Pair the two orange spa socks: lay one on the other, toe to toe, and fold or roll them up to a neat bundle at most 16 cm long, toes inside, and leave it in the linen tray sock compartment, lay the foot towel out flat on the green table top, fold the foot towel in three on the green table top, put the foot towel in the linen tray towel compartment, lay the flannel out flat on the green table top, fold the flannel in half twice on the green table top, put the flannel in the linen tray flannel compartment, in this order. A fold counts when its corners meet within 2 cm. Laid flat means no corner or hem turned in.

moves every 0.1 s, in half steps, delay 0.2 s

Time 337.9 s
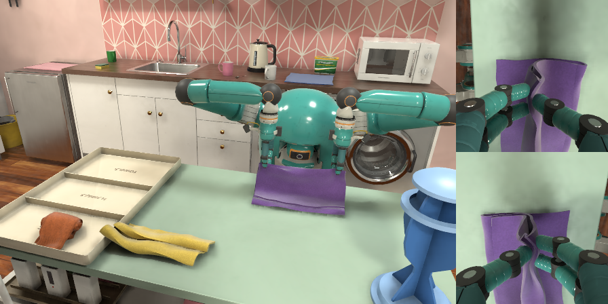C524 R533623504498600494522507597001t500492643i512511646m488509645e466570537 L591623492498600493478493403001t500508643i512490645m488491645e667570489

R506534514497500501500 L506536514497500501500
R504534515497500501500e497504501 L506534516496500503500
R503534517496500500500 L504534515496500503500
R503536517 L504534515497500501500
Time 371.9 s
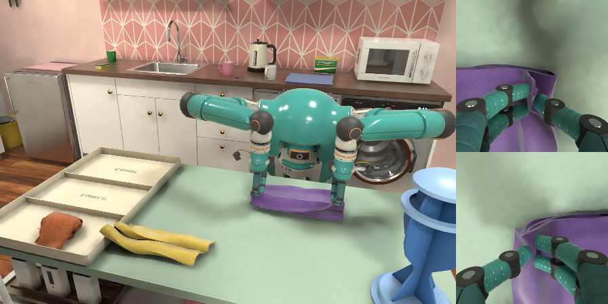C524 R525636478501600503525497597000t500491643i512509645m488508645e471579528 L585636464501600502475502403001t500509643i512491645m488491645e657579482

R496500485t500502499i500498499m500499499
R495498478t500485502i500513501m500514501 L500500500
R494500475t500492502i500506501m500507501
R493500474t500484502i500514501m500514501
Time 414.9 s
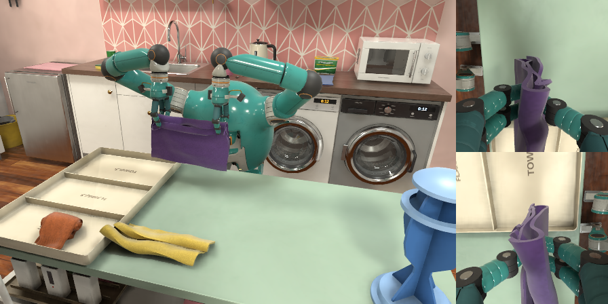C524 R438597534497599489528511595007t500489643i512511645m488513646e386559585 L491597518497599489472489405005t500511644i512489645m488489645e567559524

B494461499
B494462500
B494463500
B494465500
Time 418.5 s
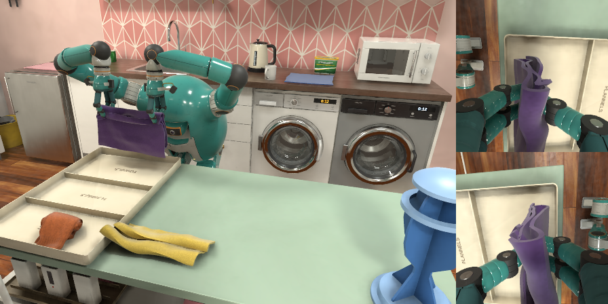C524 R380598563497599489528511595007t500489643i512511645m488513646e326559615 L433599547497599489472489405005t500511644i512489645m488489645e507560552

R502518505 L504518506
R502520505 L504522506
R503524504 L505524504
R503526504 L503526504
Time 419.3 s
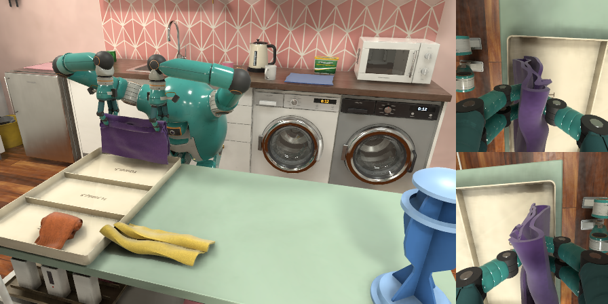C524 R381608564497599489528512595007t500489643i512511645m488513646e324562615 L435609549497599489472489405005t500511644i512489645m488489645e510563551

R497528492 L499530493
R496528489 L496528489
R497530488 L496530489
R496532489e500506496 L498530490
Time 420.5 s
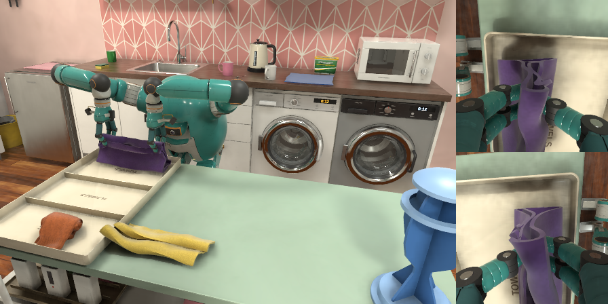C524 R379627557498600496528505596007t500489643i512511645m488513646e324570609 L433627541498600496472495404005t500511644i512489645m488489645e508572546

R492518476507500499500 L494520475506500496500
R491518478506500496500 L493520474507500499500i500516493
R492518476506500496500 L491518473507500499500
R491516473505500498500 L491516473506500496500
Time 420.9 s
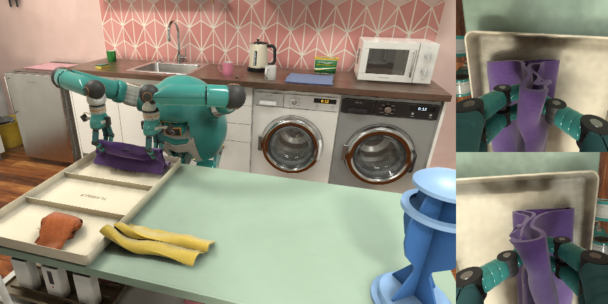C524 R378631552500600501528499596007t500489643i512512645m488514646e325573605 L431632536500600501472501404005t500511644i512489645m488489645e506576545

R491514473505500498500i500483492 L493514474506500496500
R493510474505500498500m500480491 L493512474505500498500
R492508476505500498500 L494510477504500500500
R493508479505500498500 L493508479505500498500
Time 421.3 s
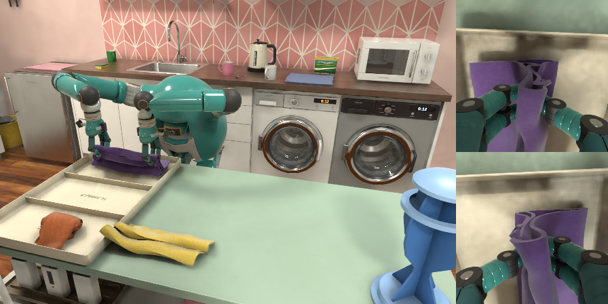C524 R376635546502600506527494596006t500489643i512512645m488514646e327576601 L430635531502600506472507404005t500511644i512489645m488488645e502579543

R494508481504502500500 L494506479505500498500
R495506482504500500500 L494506481
R496504485 L496504485503500499500
R495502487503500499500 L497504488
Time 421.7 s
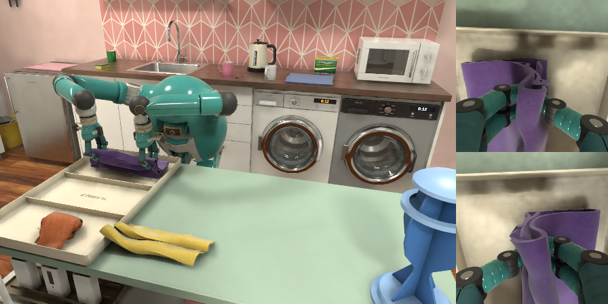C524 R375636542503599510527490596006t500489643i512512645m488514646e329578597 L428637526503599510472511404005t500510644i512489645m488488645e498581542

R496502489 L498502490503500499500
R499502493503500499500 L499502493
hold
R498500499
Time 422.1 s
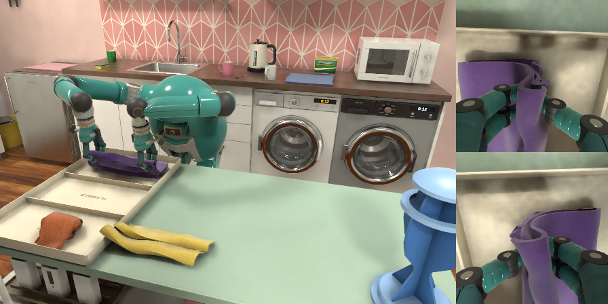C524 R374637539503599512527488596006t500489643i512512645m488514646e331579595 L428637524503599512473513405005t500510644i512489645m488488645e496582542

L500500500
hold
Rm500481491 L499500497
R498500495t500514493i500488495m500486494e505492498 L498498495t500485493i500512495m500512495
R498500490t500501499i500499499m500497498 L497498492t500498499i500501499m500502499
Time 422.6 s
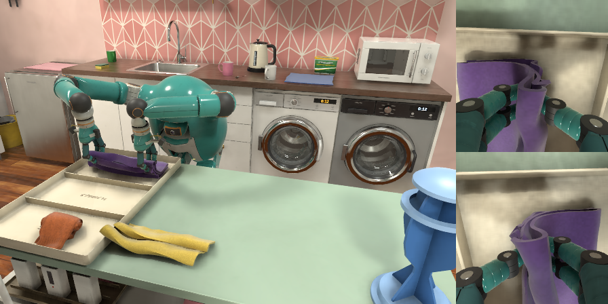C524 R374637539503599512527487595006t500490643i512512645m488514646e332579595 L427637523503599512473513405005t500510644i512489645m488488645e495583542

R498500486t500487502i500510501m500508500 L496498489t500513502i500489501m500489501
R496500485t500491502i500507501m500505500 L496500485t500509502i500494501m500494501
R494500484t500483502i500514500m500513500 L496500485t500516501i500486501m500486500
R494498484t500492501i500506500m500506500 L496500485t500506500i500495500m500496500
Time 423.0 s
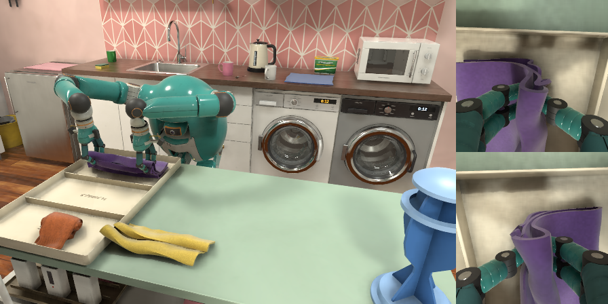C524 R373637537503599513527487595014t500485644i512515646m488517646e333578594 L427637522503599512473513405011t500514644i512486646m488485646e494583542

R496496485t500489500i500511500m500511500 L494496484t500510500i500489500m500490500
R496492485t500487500i500514500m500514500 L494492484t500514500i500485500m500485500
R498484490 L496484489t500513500i500486500
R499472497 L499474497
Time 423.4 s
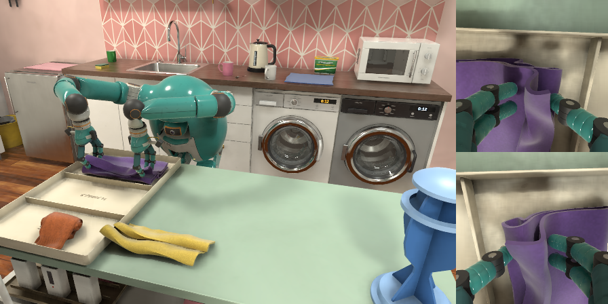C524 R372636533504599513527487595039t500471646i512527646m488527646e335579592 L426637518504599513473513405035t500527646i512475646m488475646e492583542

R502460501 L499460502
R501450503 L498452504
R500448504 L500450504
R500452504 L502454505
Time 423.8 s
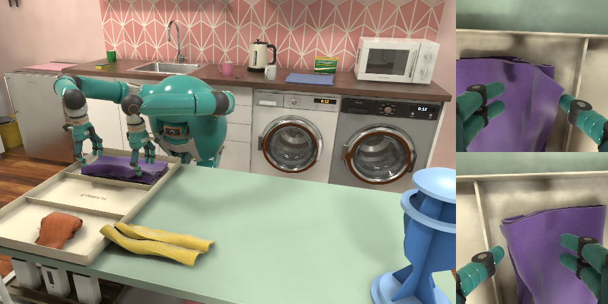C524 R372631532503599513527487595061t500460646i512538646m488539646e336577592 L426631517503599512473513405061t500539646i512462646m488462646e490581542

R501466503 L503468504
R502480501 L502478501e499484506
R501492503
hold
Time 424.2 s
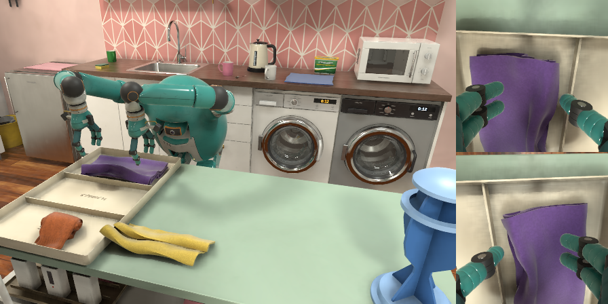C524 R372621533504599512527487595062t500460646i512539646m488539646e338573593 L426622518503599512473513405061t500540646i512461646m488461646e490577544

R500500500
hold
hold
B501502500
B502506500
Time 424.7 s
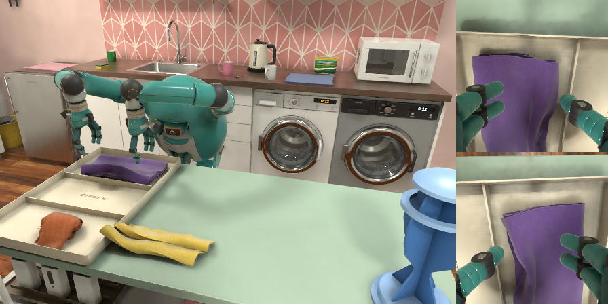C524 R372620533503599512527487595062t500460646i512539646m488539646e338572593 L426621518503599512473513405061t500540646i512461646m488461646e489575544

B503510500
L503500499 B504514500
B505517500
B506521499
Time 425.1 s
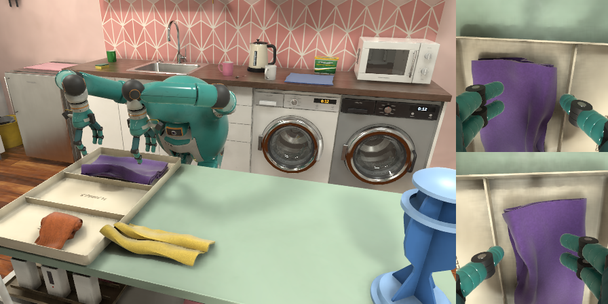C524 R375620532503599512527487595062t500460646i512539646m488539646e340572591 L428621516504599512473513405061t500540646i512461646m488461646e491575543

B507524499
B508528499
B509530500
B510533500
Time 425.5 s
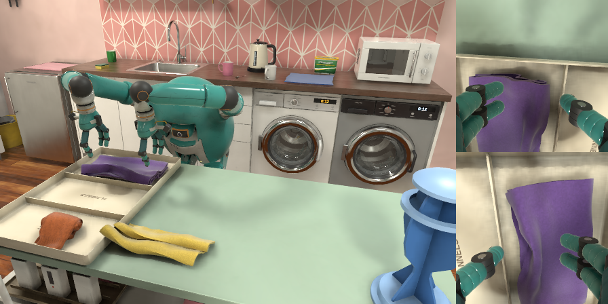C524 R383620526504599512527487595062t500460646i512539646m488539646e347572587 L436621511504599512472513405061t500540646i512461646m488461646e499575538

B510534500
B510536499
B511537499
B511538499
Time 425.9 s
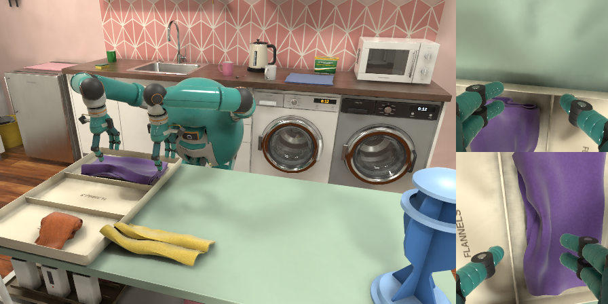C524 R396620518503599513527487595062t500460646i512539646m488539646e360572579 L449621503503599512472513405061t500540646i512461646m488461646e511575530

R501500498 B511538499
B511539499
B511538499
B511537500
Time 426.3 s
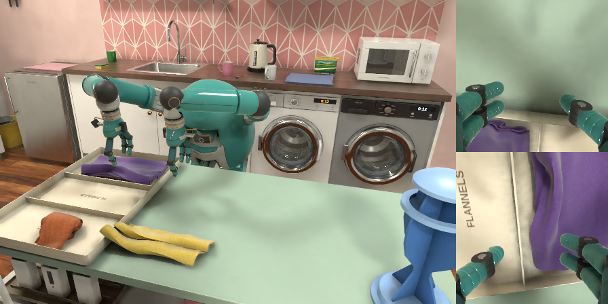C524 R410620509504599512527487595062t500460646i512539646m488539646e374572570 L463621494504599512472513405061t500540646i512461646m488461646e525575520

B511535500
B510534499
B509532499
B509530499
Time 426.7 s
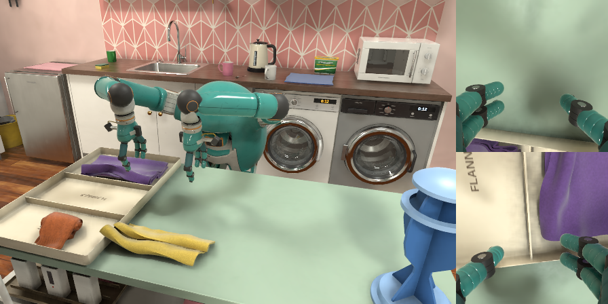C524 R423620500503599513528487595062t500460646i512539646m488539646e388572561 L477621484503599512472513405061t500540646i512461646m488461646e539575511

B508527500
B507523500
B506520500
B505516499
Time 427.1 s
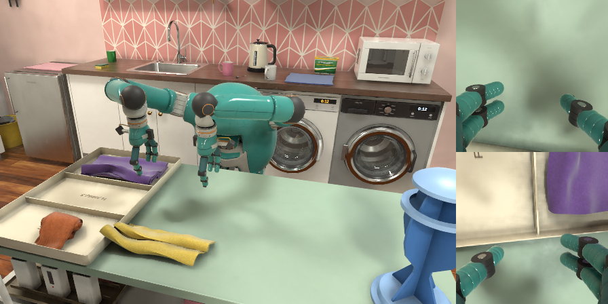C524 R434620493503599513528487595062t500460646i512539646m488539646e399572554 L488621477503599512472513405061t500540646i512461646m488461646e550575504

B504513499
B503509500
B501505500
hold
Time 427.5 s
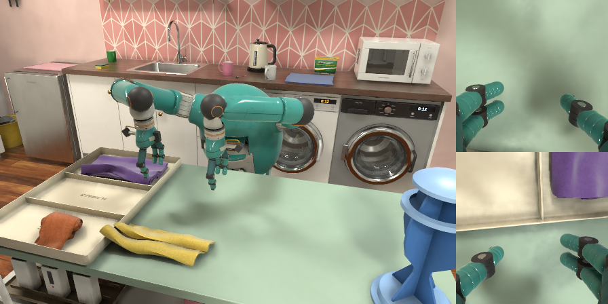C524 R440620489503599513528487595062t500460646i512539646m488539646e405572549 L493621474504599512472513405061t500540646i512461646m488461646e556575499

hold
hold
hold
hold
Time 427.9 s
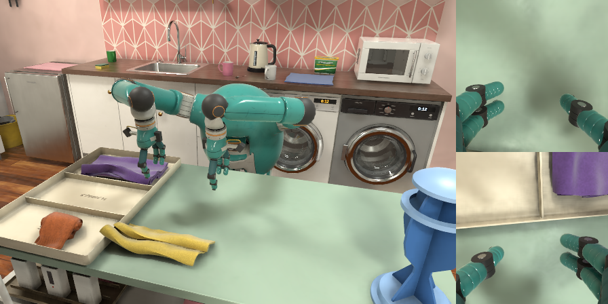C524 R440620489504599512528487595062t500460646i512539646m488539646e407572549 L494621474504599512472513405061t500540646i512461646m488461646e558575499

hold
R499496493497500501500m500499500 L497496492497500501500
R498492481493500501500t500501500i500499500 L496492480493500501500t500499500i500501500m500501500
R495488469489500504500t500504499i500497500m500497500 L493488470489500504500
R491486460486500506500t500502500i500498500m500498500 L491486460486500506500
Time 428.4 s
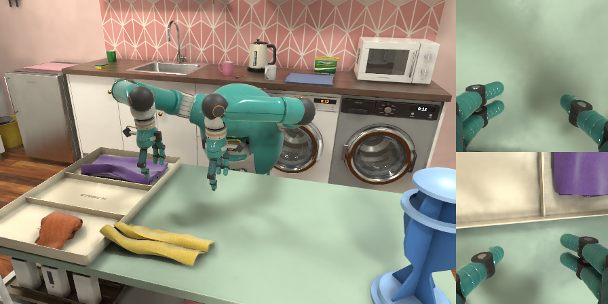C524 R440619488503599511528488595062t500460646i512539646m488539646e407572549 L493620472503599511472511405061t500540646i512461646m488461646e557575499

R489484450481500506500t500505500i500496500m500496500 L487488449481500506500t500496500i500503500m500503500
R491486442477500506500t500501500i500498500m500498500 L483490443477500506500t500497500
R490492439477500506500t500504500i500497500m500497500 L483494438477500506500t500494499i500505500m500505500
R490496439477500506500t500501500i500500501m500500501 L485498439477500506500t500498500i500503500m500503500
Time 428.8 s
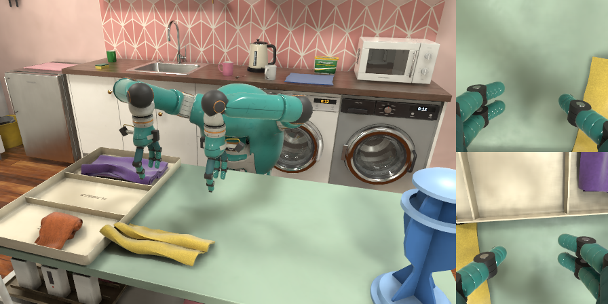C524 R438616478500600499528501596055t500464645i512536646m488536646e410571547 L491618462499600499471499404057t500537646i512463646m488463646e555574499

R490500439477502506500t500504500i500497500m500497500 L486502442477502506500t500496500i500503500m500503500
R490502439476500508500t500501500i500499500m500499500 L486502442476502508500t500500501i500501500m500500501
R492506443476500508500t500504499i500497499m500497499 L486504442476500508500t500496500i500503500m500503500
R491510445477500506500t500501500i500499500m500499500 L486510442477500506500t500499500i500501500m500501500
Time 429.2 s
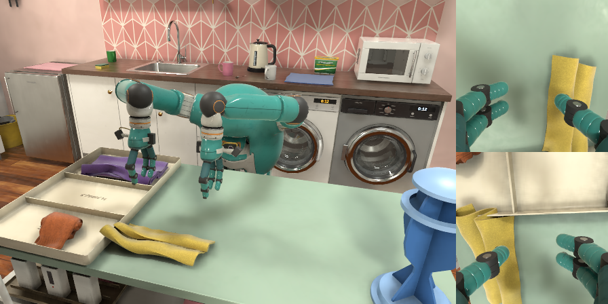C524 R436616465495598483528518594050t500467645i512534647m488534647e414572544 L488617449495598482471481406049t500533645i512467647m488467647e552574500

R491520446477500506500t500503500i500497500m500497500 L485518444477500506500i500502500m500502500
R491528446477500506500t500500501 L486524446478500509500t500499500i500501500m500501500
R492528454479500507500t500503500i500497500m500497500 L490526453479500507500t500499500m500502500
R492524461483502507500t500501500i500499500m500499500 L492526461482500505500m500501500
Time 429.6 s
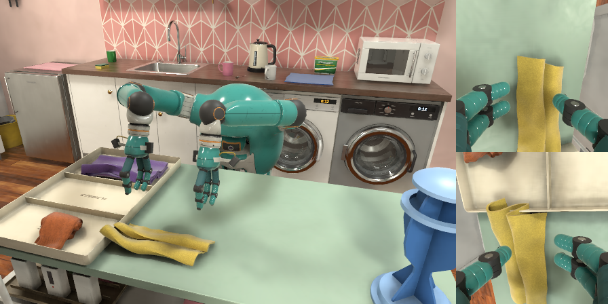C524 R434619452490594466527535590045t500469645i512531646m488532647e416574542 L485620436490593466472464411046t500532646i512468647m488468647e551577499

R494520471487502505500t500499500 L492522471487500505500i500501500m500501500
R497516479490500502500 L494514479491500505500
R499508488t500499500 L498508490i500501500
hold
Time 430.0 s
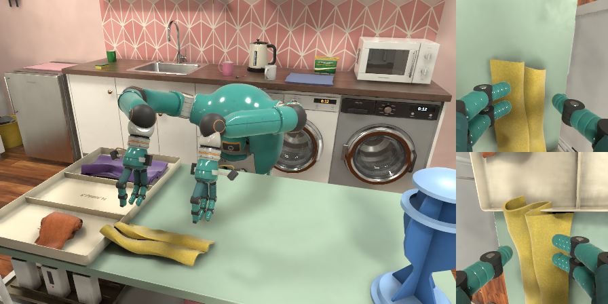C524 R433624444486589456526546585043t500470645i512530646m488530647e416578540 L483625428486588455474453415045t500531646i512469647m488469647e551580498

hold
hold
R498506499 L499504497
R500514496 L501512494
R501526494 L501524494
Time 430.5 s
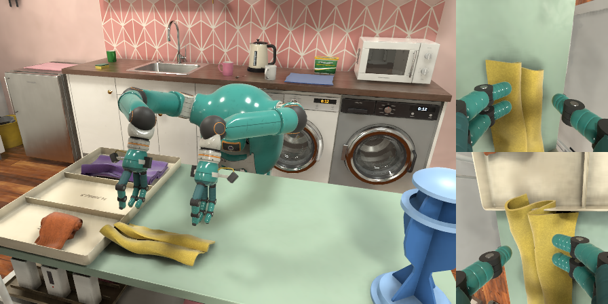C524 R433624443486588455526548584044t500469645i512530646m488530647e416579540 L483625427486588455474452416044t500531646i512470647m488469647e551581497

R502532492 L502530492
R502536492 L501532494
R501536494 L501534494
R500534496 L500532496
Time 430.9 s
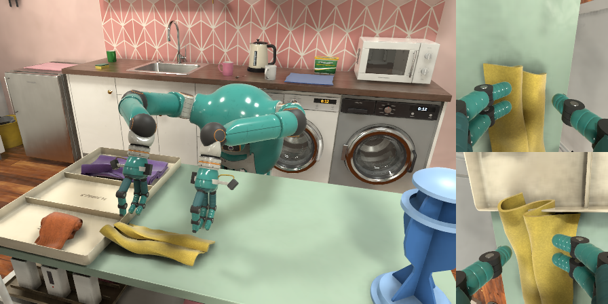C524 R433630441486588455526547584044t500469645i512530646m488530647e417581539 L483630426486588455474452416044t500531646i512470647m488469647e551584497

R499534497e498510499 L501532498
R500536500 L500532500
R500532500 L500530500
R500526500 L500524500
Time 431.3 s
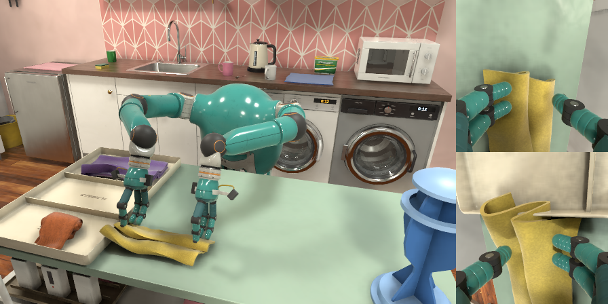C524 R433638441486588455526547584044t500469645i512530646m488530647e417584538 L483638425486588455474452416044t500531646i512470647m488469647e551587496

R500518500 L500518500
R503510504 L501510503
R504506506 L505508504
R506506510503500499500 L506508510503500499500i500497501
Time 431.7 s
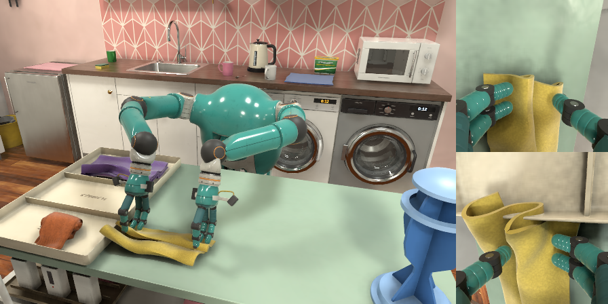C524 R433642441486588454526548584043t500469645i512529646m488529646e416587538 L483641425485588455474452416042t500531646i512472646m488472646e552589496

R508504515504500500500i500503501m500503501 L508506515504500497500i500496501m500496501
R510504520505500498500m500504501 L511506519504500497500i500495501
R511504523505500498500i500504501 L512506521505500498500i500495501m500495501e517486502
R512504526505500498500i500504501m500505501 L513506524505500498500i500494501m500494501
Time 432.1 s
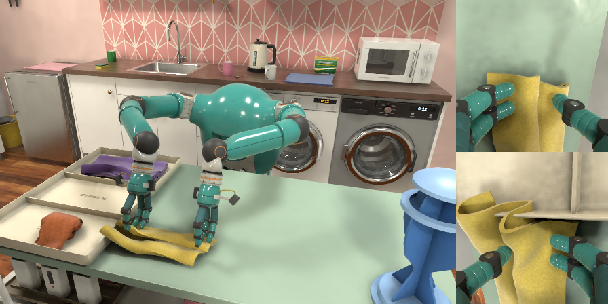C524 R435642443486589456526546585042t500469645i512528646m488528646e415586538 L484642428486589456474454415041t500531646i512473646m488473646e554589495

R512504526505500498500i500505501 L514506527506500496500m500493501
R513506524505500498500i500505501m500505501 L514506527506500496500i500494502
R513506524507500499500 L512506526505500498500i500494502m500493501
R515506525507500499500i500506501m500506501 L512506526507500499500i500494501
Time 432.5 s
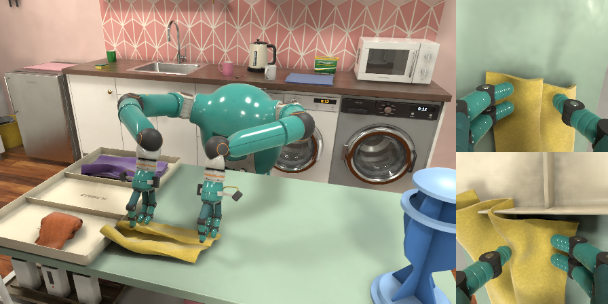C524 R437642449487590459526543586042t500469645i512528646m488528646e413584540 L487642433487590459473457414042t500531646i512472646m488472646e557586496

R512506526505500498500 L515506525508500497500
R512506526506500496500 L513506524i500494501m500495501
R510506525i500506501m500506501 L511506523505500498500
R510506520505500498500 L510506520505500498500
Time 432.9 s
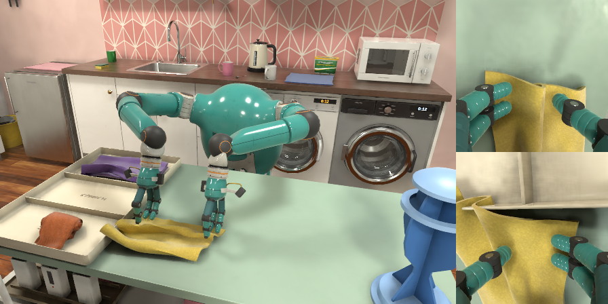C524 R440643454489592462526539588043t500469645i512529646m488529646e411583541 L489642438488592463473461412044t500531646i512470647m488469646e561585496

R509506518507500499500i500506501 L509506518505502498500m500496501
R508506515m500506501 L508506515
R506506510t500498500i500507501m500507501 L506504510503500499500t500502500i500494501m500495501
R503500504503500499500i500507501m500507501 L503500504504500497500i500493500
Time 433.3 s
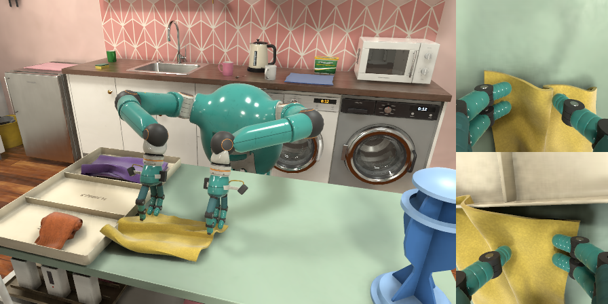C524 R442643458490593466527536589044t500469645i512530646m488530646e410582543 L491642442489593465472464411045t500531646i512469647m488469647e564584496

R498496499505500498500t500496500i500510501m500510501 L501494498505500498500t500504500i500491500m500492501
R498490499511500496500t500495500i500511501m500511501 L499488497511500496500t500505500i500490500m500491500
R500486504515500496500i500509500m500510500 L499484502516500494500i500492500m500492500
R503488508519500494500t500494500i500507499m500508499 L500486509519500494500t500506500i500496499m500495499
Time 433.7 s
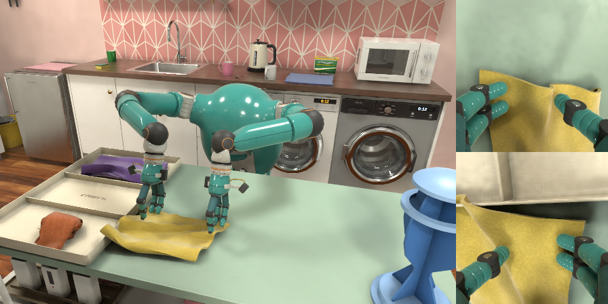C524 R442642459491595469527533590053t500466645i512536647m488536647e410582542 L492642443490594469472467410053t500534646i512463647m488464648e564584496

R504492511521500494500i500500499m500500499 L501492512519500494500i500500499m500499499
R504498506513500495500i500497499m500497499 L501496507513500495500i500502500m500501500
Rm500496500 L501500503
L500500500500500500500m500501500
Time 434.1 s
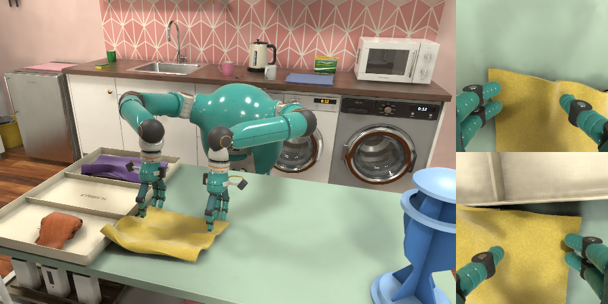C524 R443640461494598482528519594066t500460645i512543647m488543647e414582540 L492639445494598482471481406064t500540646i512459646m488459647e559584496

hold
R499500502m500499500 L502500501
R502502505504500500500 L503502504503500499500
R504502511507498499500t500501500 L503504508508500497500t500499500m500501500
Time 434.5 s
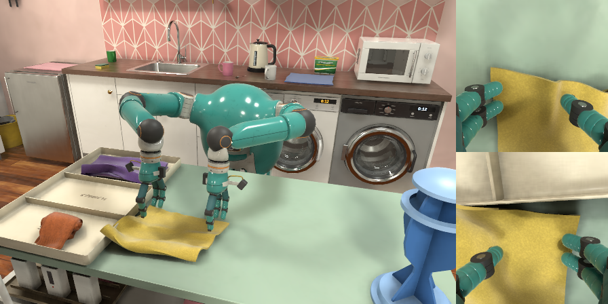C524 R443640461495598482529518594064t500459645i512541646m488540647e415583540 L492639445494598482471482406063t500540646i512460647m488460647e558584496

R506506516512496497500i500499500m500499500 L503508512513500495500t500499500i500501500
R504510520515496496500 L504512515516500494500
R506512516518496495500t500504500i500497500m500497500 L505514513516500494500m500501500
R503514512518496495500t500501500i500498500m500499500 L504514511516500494500i500501500
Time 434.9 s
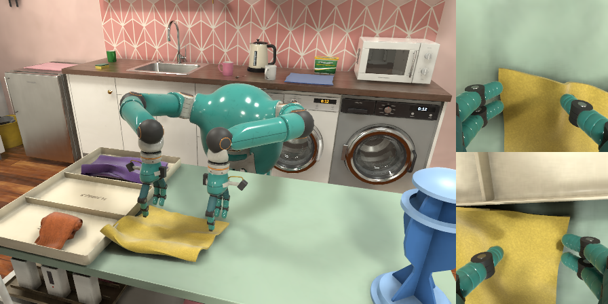C524 R443641464497599489527511596063t500460645i512540646m488540647e415583539 L493640447497599489471489405062t500540646i512460647m488461647e557585496

R503516508513496495500t500499500 L504514506513500495500
R499518506508498497500 L503516504510500498500
R501518503505498498500t500499500 L501516503505500498500
R502514501 L500514500
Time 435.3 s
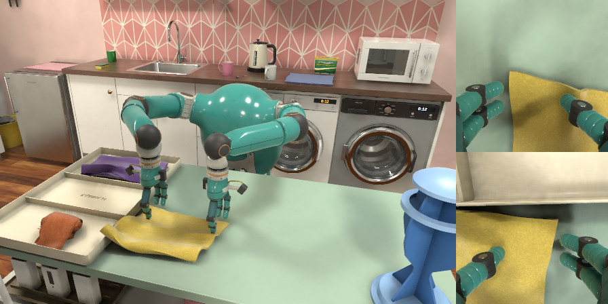C524 R444644467500600500525500597060t500461645i512538646m488539647e418586537 L494643450500600500470500404062t500540646i512461647m488461647e553587496

L500508500
Rt500503500i500497500m500497500 Lt500497500i500503500m500503500
R501508503t500506500i500496500m500496500 L501504503t500494499i500504499m500504499
R501508507t500503500i500497500m500497500 L502504505t500497500i500503500m500503500
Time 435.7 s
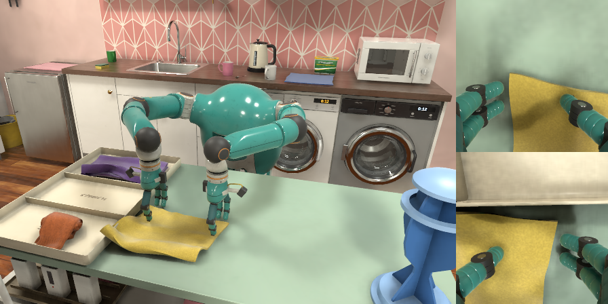C524 R444645467500600501524499597061t500460645i512538646m488538647e418587537 L494645450500600501470501404062t500540645i512461647m488461647e552589496

R502508510t500505500i500496500m500496500 L503504508i500501500m500501500
R502508510t500504500i500498500 L503504508t500493499i500506499m500506499
R503508508t500513498i500491499m500491498 L503504508t500497500i500503500m500503500
R503508508t500524494i500483496m500483496 L503504508t500496500i500505500m500505500
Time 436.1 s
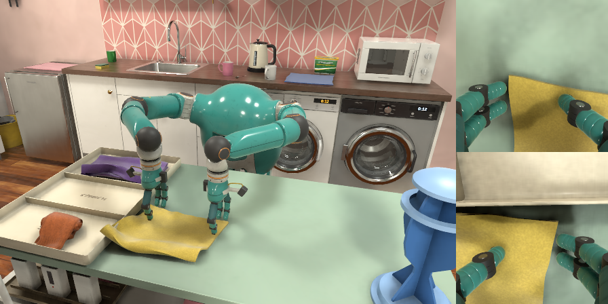C524 R445645468500600500524499597055t500462645i512534646m488534647e417587537 L494645451500600501470501404056t500537645i512464647m488464646e553588496

R502508510t500529492i500479495m500479495 L503504508t500496501i500504501m500504501
R500506509504500500500t500523492i500481495m500481495 L503504508503500499500t500491500i500504500m500504500
R501502507t500515496i500486497m500486497 L503504508t500494500i500505500m500505500
R501500507t500506500i500491499m500491499 L503506508t500493500i500505500m500505500
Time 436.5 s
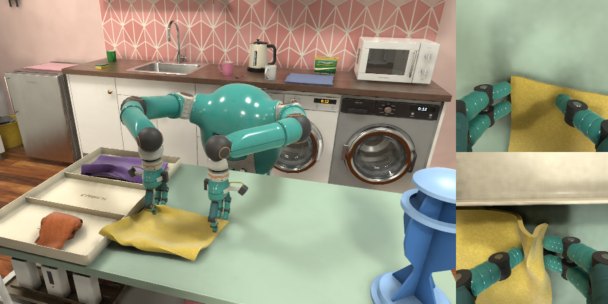C524 R445646470500600501524499597012t500487639i512516642m488516643e416587538 L494645452500600501470501404046t500533645i512470647m488470647e555588495

R501500507t500503501i500495500m500495500 L503506508503500499500i500505500m500505500
R502500505t500503501i500496500m500495500 L503506508t500492500i500505500m500505500
R502500505m500496500 L503506508t500496500i500505500m500505500
R502502505503500499500t500506499i500494499m500494499 L503506508503500499500t500496500i500505500m500505500
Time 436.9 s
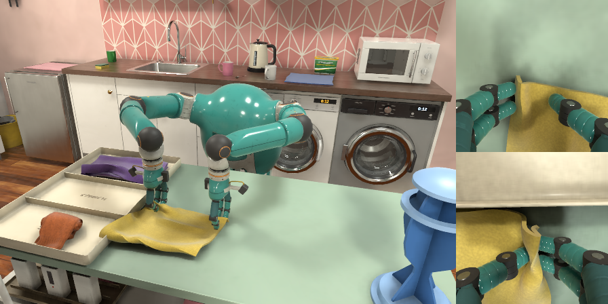C524 R445646471500600502524498597003t500490640i512511643m488511643e415586538 L495645454500600502471502404034t500526645i512476647m488476646e556588495

R502502505t500509496i500491497m500491497e502492501 L503506508t500496500i500505500m500505500
R502502505t500512495i500489496m500489496 L503506508t500492500i500505500m500505500
R501502507500500500500t500516492i500486494m500486494 L505506509t500490500i500505500m500505500
R501504507497500501500t500517492i500485494m500485494 L505506509500500500500t500496500i500505500m500505500
